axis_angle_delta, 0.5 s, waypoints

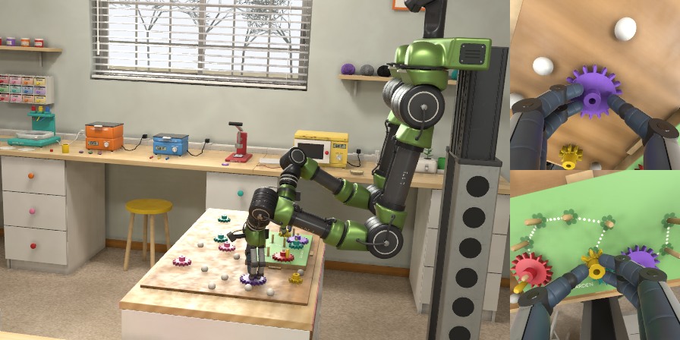R 446 -58 854, 0 -1 -100, -10 -99 1, 12, tips 0 -16 145, 12 13 146, -12 15 147. L 506 224 798, 0 0 -100, 44 -90 0, 28, tips 0 23 146, 12 -22 147, -12 -22 147. Base. Camera 255 1837 1434, 16 -97 -20, -98 -17 4

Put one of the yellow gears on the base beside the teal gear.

right position: 0.1 0.4 -0.1; rotation: 0.39 -0.17 0.90 1.6; gripper: 0.0; thumb: 0.0 0.5 -0.2; index: 0.0 -0.3 -0.1; middle: 0.0 -0.6 -0.2
left position: 0.0 0.0 0.0; gripper: 2.9; thumb: 0.0 0.0 0.0; index: 0.0 0.0 0.0; middle: 0.0 0.0 0.0
base: 0.0 0.0 0.0
